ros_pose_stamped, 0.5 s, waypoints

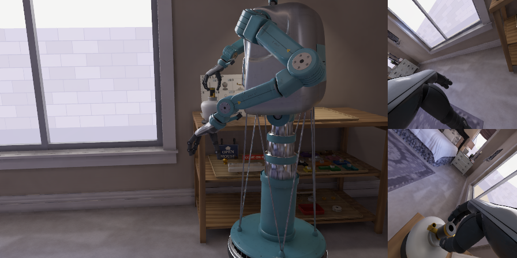R 461 -190 943, -1 -1 -100, 84 53 -1, 40, tips 16 19 124, 24 74 125, 6 74 125. L 180 373 748, 0 0 -100, -100 0 0, 96, tips 15 12 123, 21 -106 124, 4 -106 125. Base. Camera -387 1330 1097, 53 -82 -22, -84 -54 -2
right_pose: {position: {x: 0.4612, y: -0.1897, z: 0.9431}, orientation: {x: 0.482, y: 0.876, z: -0.007, w: 0.000}}
right_gripper: {position: 0.0404}
right_thumb: {thumb_x: 0.0156, thumb_y: 0.0188, thumb_z: 0.1242}
right_index: {index_x: 0.0235, index_y: 0.0741, index_z: 0.1249}
right_middle: {middle_x: 0.0064, middle_y: 0.0743, middle_z: 0.1249}
left_pose: {position: {x: 0.1796, y: 0.3735, z: 0.7478}, orientation: {x: -0.707, y: 0.707, z: 0.000, w: 0.000}}
left_gripper: {position: 0.0960}
left_thumb: {thumb_x: 0.0151, thumb_y: 0.0120, thumb_z: 0.1231}
left_index: {index_x: 0.0212, index_y: -0.1057, index_z: 0.1242}
left_middle: {middle_x: 0.0041, middle_y: -0.1062, middle_z: 0.1253}
base: {forward: 0.0000, left: 0.0000, turn_left: 0.000}

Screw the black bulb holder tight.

right_pose: {position: {x: 0.4635, y: -0.1895, z: 0.9440}, orientation: {x: 0.212, y: 0.977, z: -0.003, w: 0.000}}
right_gripper: {position: 0.0405}
right_thumb: {thumb_x: 0.0155, thumb_y: 0.0190, thumb_z: 0.1242}
right_index: {index_x: 0.0235, index_y: 0.0743, index_z: 0.1249}
right_middle: {middle_x: 0.0064, middle_y: 0.0744, middle_z: 0.1248}
left_pose: {position: {x: 0.1795, y: 0.3738, z: 0.7476}, orientation: {x: -0.707, y: 0.707, z: 0.000, w: 0.000}}
base: {forward: -0.0001, left: 0.0000, turn_left: 0.000}
